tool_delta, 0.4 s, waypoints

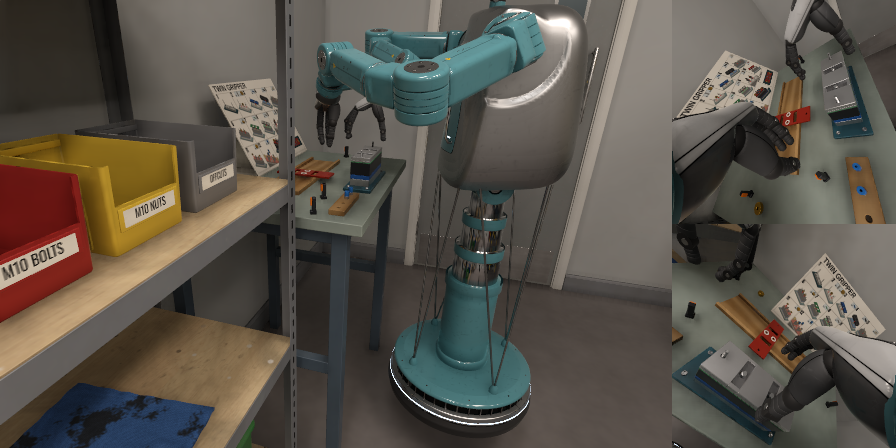R 95 221 1249, 0 100 1, -96 0 29, 88, tips 15 -5 125, 24 99 126, 7 98 126. L -16 207 1085, 0 100 -2, 29 -2 -96, 21, tips 15 -29 125, 23 -64 126, 6 -65 126. Base. Camera 1210, 1 37 93, 100 -3 0

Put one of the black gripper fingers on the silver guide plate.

R492509490501500500508t501492498i500507498m500509500 L501500501500500500501t500500500i500500500m500500500 B500499500
